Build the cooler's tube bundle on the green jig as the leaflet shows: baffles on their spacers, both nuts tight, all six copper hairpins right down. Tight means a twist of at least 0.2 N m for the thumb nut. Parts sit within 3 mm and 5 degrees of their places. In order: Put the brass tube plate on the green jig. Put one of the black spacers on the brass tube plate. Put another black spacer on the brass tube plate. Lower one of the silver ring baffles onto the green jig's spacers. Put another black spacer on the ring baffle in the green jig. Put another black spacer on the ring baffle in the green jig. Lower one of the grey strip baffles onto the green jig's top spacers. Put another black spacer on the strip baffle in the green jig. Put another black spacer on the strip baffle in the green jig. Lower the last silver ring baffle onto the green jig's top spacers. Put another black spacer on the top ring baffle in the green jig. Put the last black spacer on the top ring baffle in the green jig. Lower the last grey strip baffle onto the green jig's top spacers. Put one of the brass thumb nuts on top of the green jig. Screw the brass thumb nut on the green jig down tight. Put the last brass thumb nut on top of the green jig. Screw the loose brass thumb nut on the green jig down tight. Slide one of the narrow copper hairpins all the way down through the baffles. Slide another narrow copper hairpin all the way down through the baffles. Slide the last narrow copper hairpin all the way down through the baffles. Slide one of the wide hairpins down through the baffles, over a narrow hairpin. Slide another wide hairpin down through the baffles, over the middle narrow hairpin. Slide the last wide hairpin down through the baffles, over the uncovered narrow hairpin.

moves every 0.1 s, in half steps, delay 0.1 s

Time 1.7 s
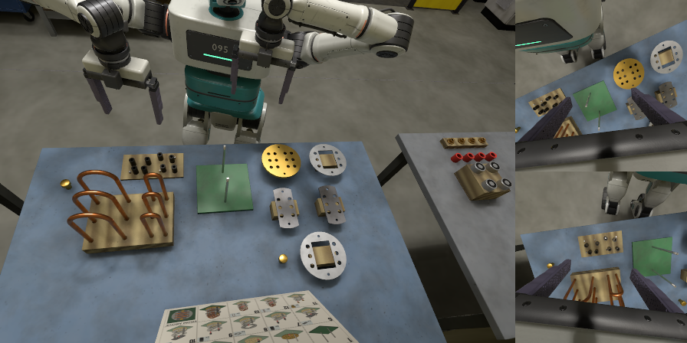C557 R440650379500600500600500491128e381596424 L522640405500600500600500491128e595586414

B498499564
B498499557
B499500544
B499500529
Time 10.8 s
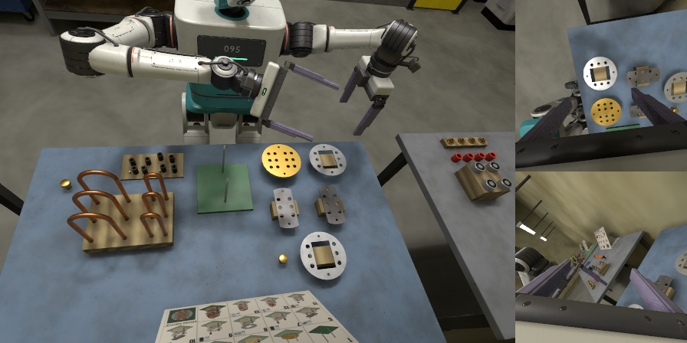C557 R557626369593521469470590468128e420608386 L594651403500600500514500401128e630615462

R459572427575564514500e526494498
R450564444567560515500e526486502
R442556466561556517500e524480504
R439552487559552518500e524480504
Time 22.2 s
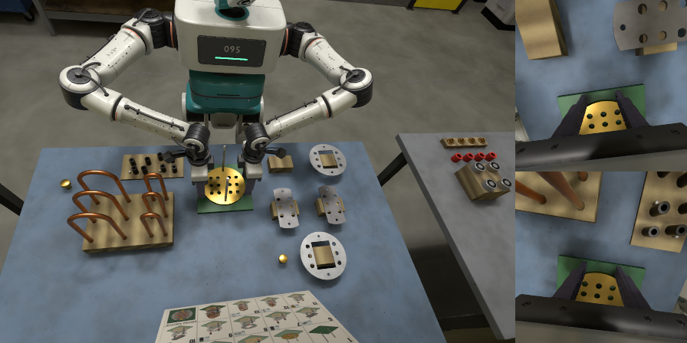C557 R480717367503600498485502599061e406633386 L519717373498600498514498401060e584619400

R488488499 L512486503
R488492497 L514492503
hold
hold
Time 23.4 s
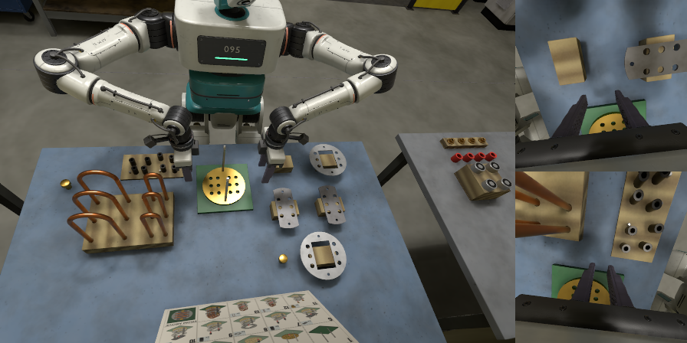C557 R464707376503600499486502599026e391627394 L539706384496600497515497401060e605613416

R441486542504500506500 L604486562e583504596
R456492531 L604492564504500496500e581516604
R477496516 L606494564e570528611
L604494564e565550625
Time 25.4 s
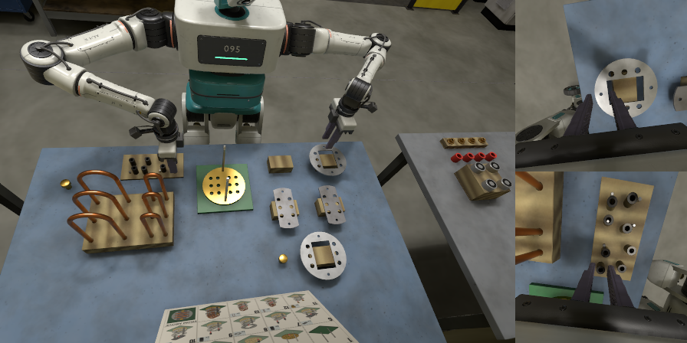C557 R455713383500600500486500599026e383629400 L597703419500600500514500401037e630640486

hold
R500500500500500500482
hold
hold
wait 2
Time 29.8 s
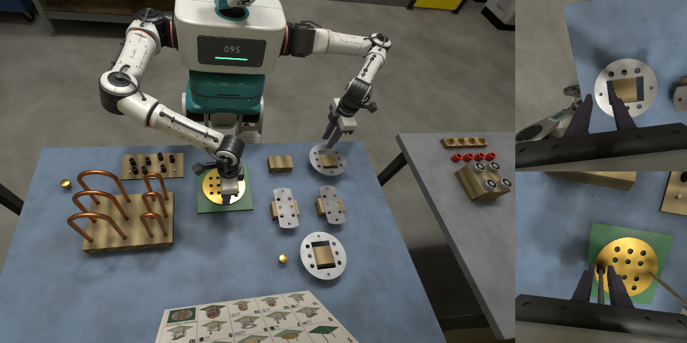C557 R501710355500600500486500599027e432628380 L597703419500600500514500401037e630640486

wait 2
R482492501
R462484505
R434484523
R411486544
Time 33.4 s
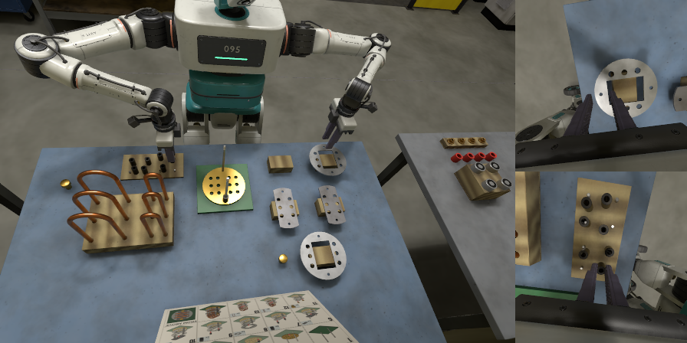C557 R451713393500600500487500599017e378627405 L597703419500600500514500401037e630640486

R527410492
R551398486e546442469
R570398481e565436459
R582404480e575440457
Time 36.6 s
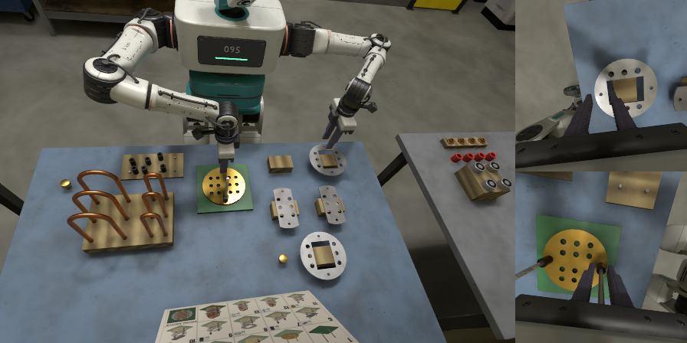C557 R497710385500600500487500599027e425621382 L597703419500600500514500401037e630640486

R484492499 L498518500
R462484497 L496534498500502500500
R432480495 L498536498
R408482499e406482527 L500528500500500500483
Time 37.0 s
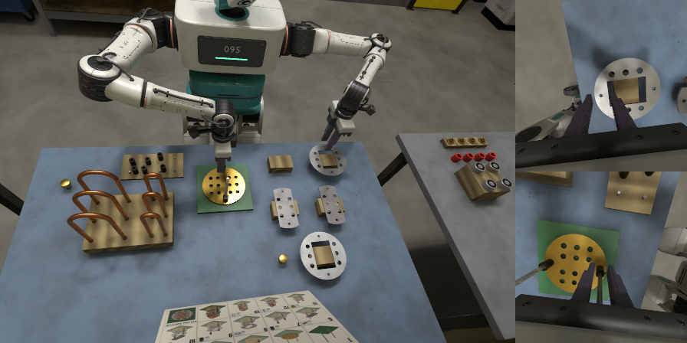C557 R492708384500600500487500599027e416620384 L596708419500600500514500401037e631639485

R393486506e395482538 L500516500
R391490512
R388496518
R388500522500498502500
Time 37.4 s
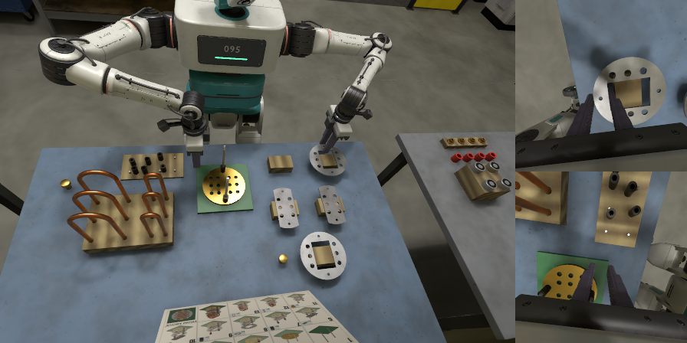C557 R468705386501600500487500599027e393619394 L596711419500600500514500401031e631639485

R392502528
R399504531
R420506528
R444506520
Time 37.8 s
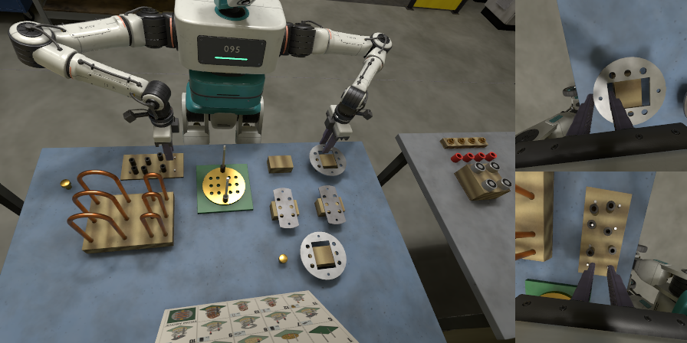C557 R446705392501600500486500599027e373623412 L596711419500600500514500401031e631639485

R471504510
R490502503
hold
hold
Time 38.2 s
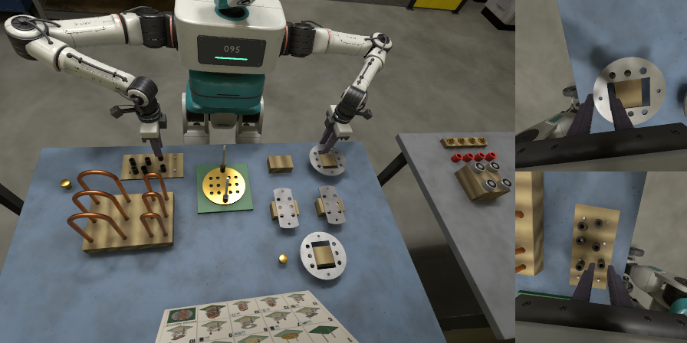C557 R441706394500600500486500599027e370624416 L596711419500600500514500401031e631639485

hold
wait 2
L500498498
hold
hold
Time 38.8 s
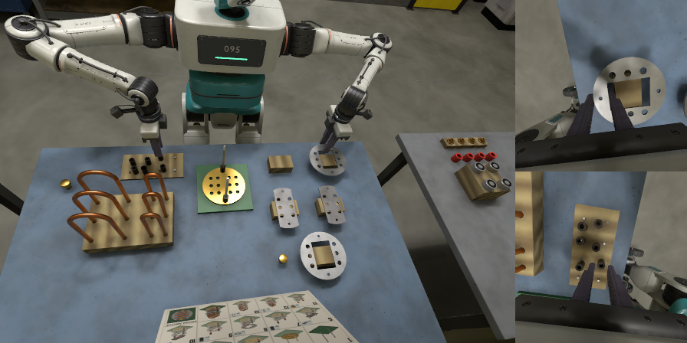C557 R441706394500600500486500599027e370624416 L596711418500600500514500401031e631639485

hold
L490478495
L477456490
L451446480
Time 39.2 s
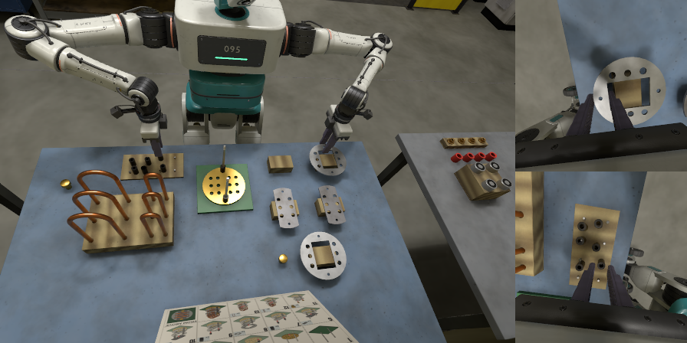C557 R441706394500600500486500599027e370624416 L595708418500600501514501401031e631638483

L430442473
L416446466
L408452463e490432391
Re498494502 L407456461
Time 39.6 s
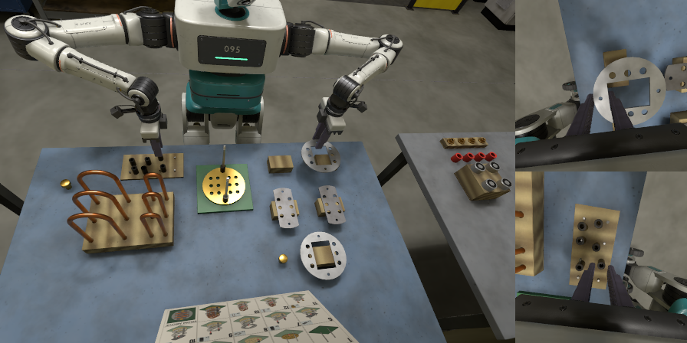C557 R441706394500600500486500599027e370624416 L579697412500600501514501401031e631626461

L407456461
L405460461
L403462459
L403464459e433444407
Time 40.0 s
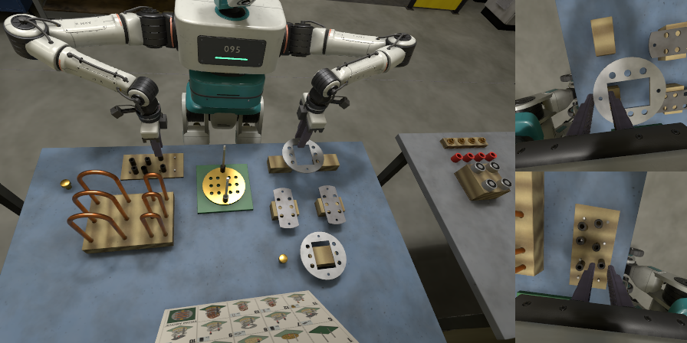C557 R441706394500600500486500599027e370623415 L559688404501600501514501401031e621611437

L403464459e428448417
L405464459e423458424
L405466459e421466432
L407468461e420470442
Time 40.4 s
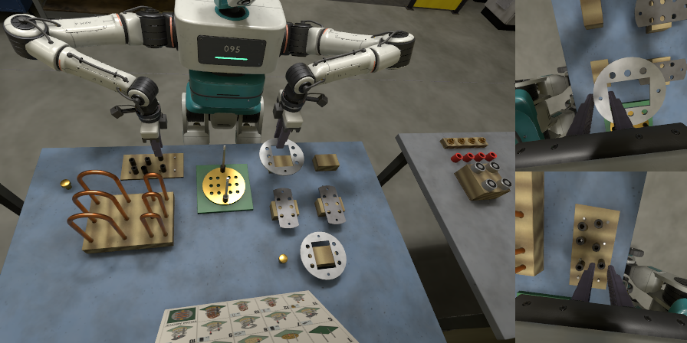C557 R441706394500600500486500599027e370623415 L537680395501600501514501401031e604601420

L414472464e423476452
L432478471e440484466
L451484480e457490479
L477490490
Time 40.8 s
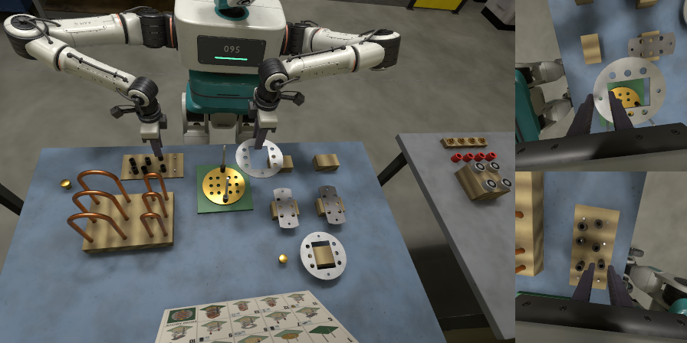C557 R440706394500600500486500599027e370623415 L520675388500600501514501401031e590598411

L494494496
hold
hold
L474500494
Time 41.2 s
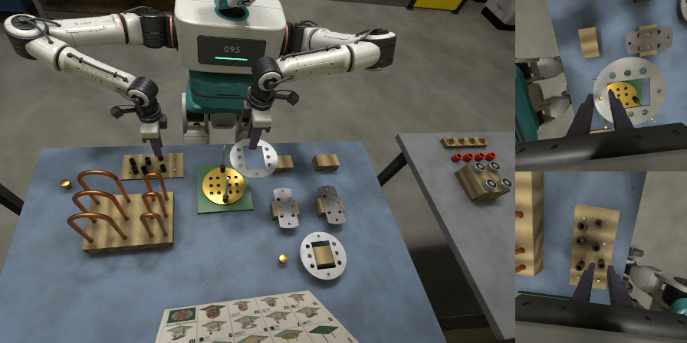C557 R441706394500600500486500599027e370624416 L519675388500600501514501401031e589598411

L447502490
L431502489
L428502491e435494477
L434502491e439494482
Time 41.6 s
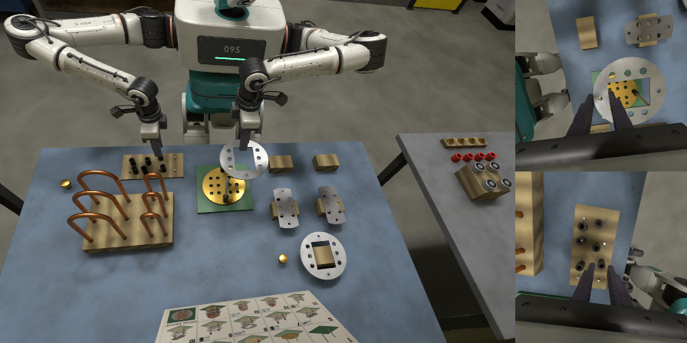C557 R440706394500600500486500599027e370624416 L507675386500600501514501401031e577597405

L444502492496500502500e451498486
L468508496e473502492
L490512497e492504495
L500512498e500504498
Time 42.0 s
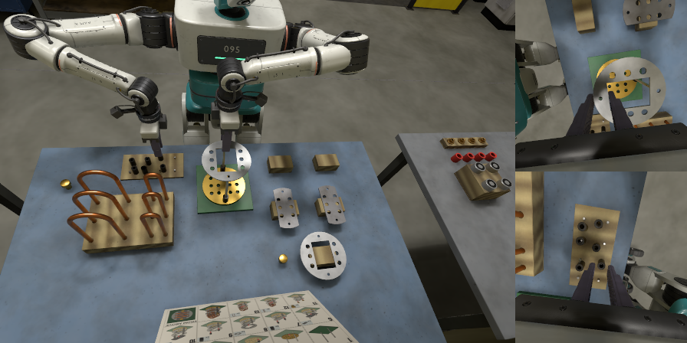C557 R440706394500600500486500599027e370623416 L497677384500600500514500401031e570598403

L502512500e500504498
Le498502500
hold
L500498500
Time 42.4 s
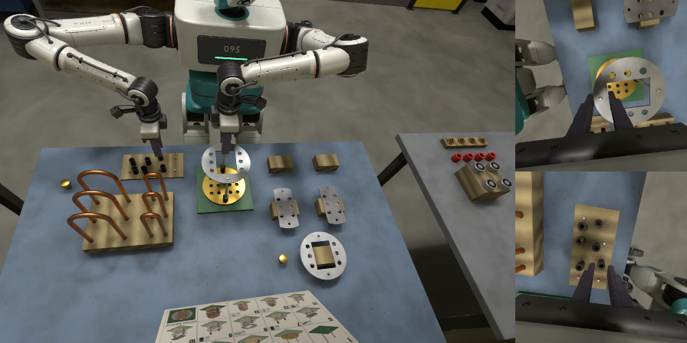C557 R441706394500600500486500599027e370623416 L498680384499600500514500401031e570599403

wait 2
L502498498503500508500
L504498496507500515500
L504502496507500513500
L502504496504500504500
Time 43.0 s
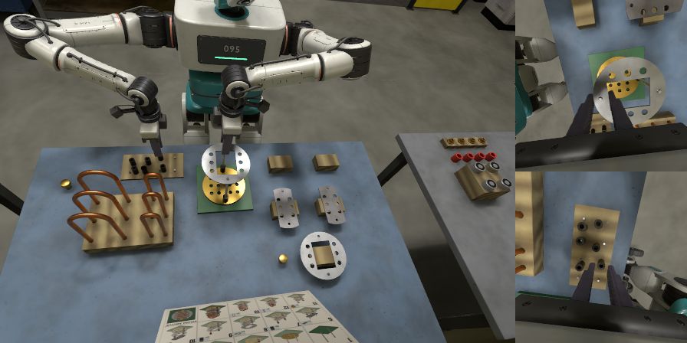C557 R441706394500600500486500599027e370623416 L498680384492600504513505401031e575602402

L504510496
L504512496
L502512496494500494500
L502512496491500489500
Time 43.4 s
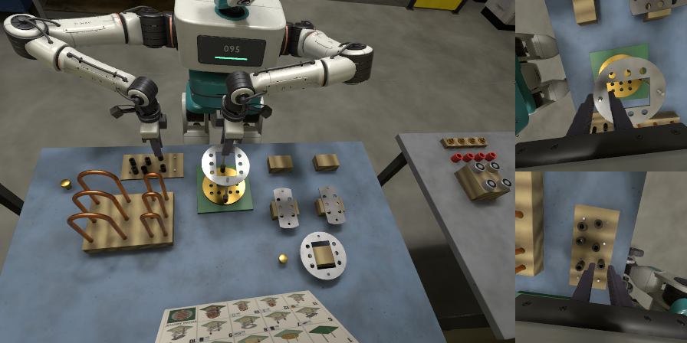C557 R441706394500600500486500599027e370623416 L497682385491599506513507401031e574603402

L500512498489500487500
L500514498491500489500
L500528498494500494500e482498497
L500546498e490512493
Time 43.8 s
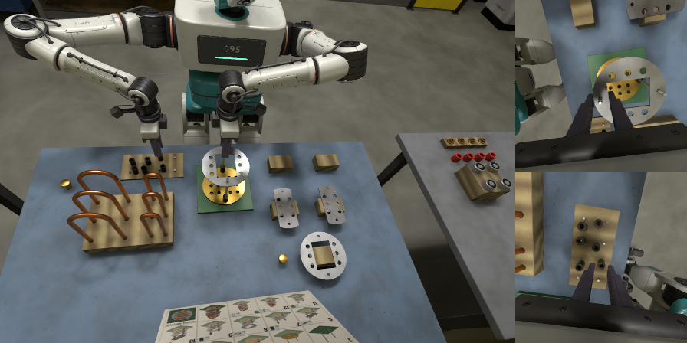C557 R441706394500600500486500599027e370623416 L497685384499600500514501401031e569602401

L500564498e493522489
L500572498
L500566498
L500556498
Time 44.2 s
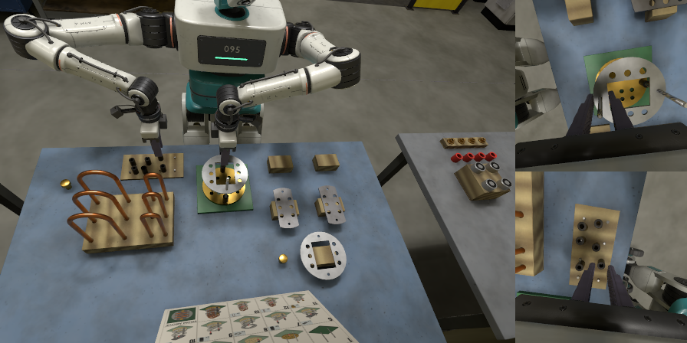C557 R441706394500600500486500599027e370623416 L497700384500600500514500401031e567609398

L500540498
L500526498498500500510
L500512498498500500505
hold
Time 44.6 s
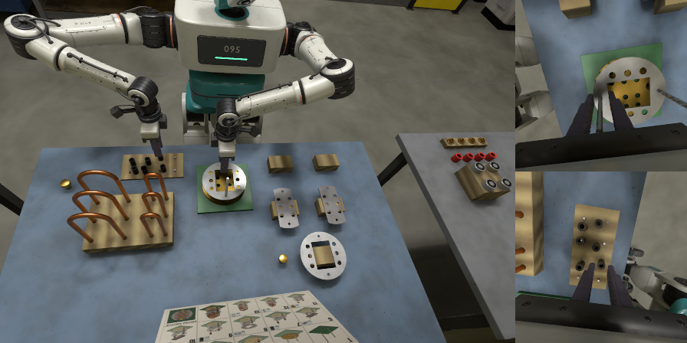C557 R441706394500600500486500599027e370623416 L498708384500600500514500401032e566612397

hold
hold
L500500502
hold
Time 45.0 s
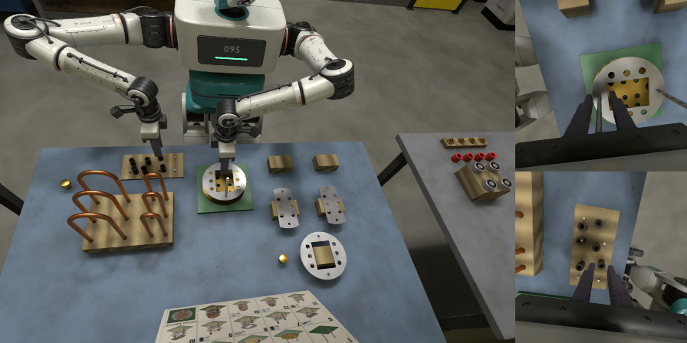C557 R441706394500600500486500599027e370623416 L497708384500600499514500401036e566612397

hold
R500518500 L510474495
R500534500 L525448486e529470514
R500538500 L559446464500498500500e553472522
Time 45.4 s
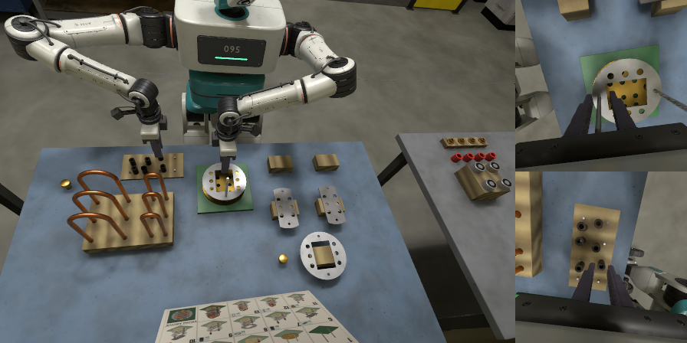C557 R440710394500600500486500599027e371625415 L500703383499600499514499401036e569609398

R500532500500500500482 L586462448502492500536e572486525
R500518500 L594482443502460500500e568498523
R500506500 L590496444500428500500e555496522
L588504448500412498500e547498521
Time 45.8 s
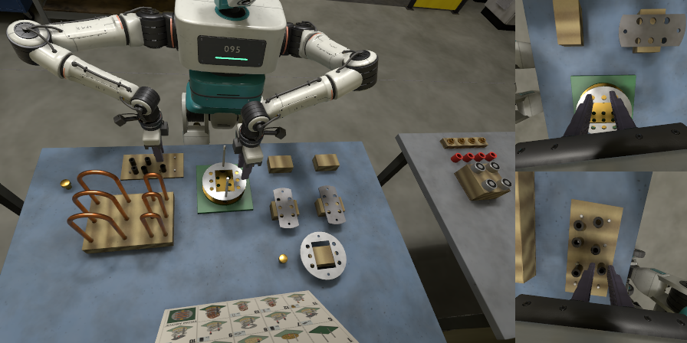C557 R440714394500600500486500599027e371626414 L519698371499600500541500409051e584607404

L586508446500408498500e537500519
L586512446502408500500e531504514
L584514448500408500500e527506512
L584518450500408498500e523508510
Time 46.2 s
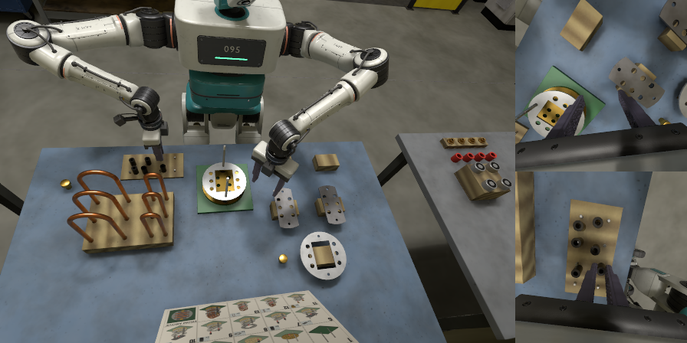C557 R440714394500600500486500599018e371626414 L538700359499600500591501458072e591608407

L580518452500414498500e518510507
L565516461500430500500e512508505
L548512471500448500500e508508503
L525506484498472500500
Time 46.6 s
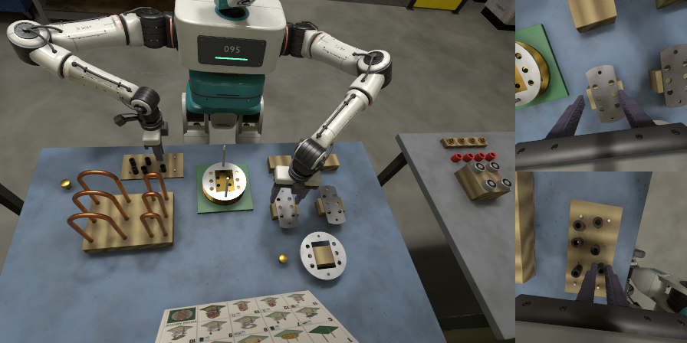C557 R440714394500600500486500599018e371626414 L552703351499600500599501511072e594610408

hold
L500500500
hold
R500494500
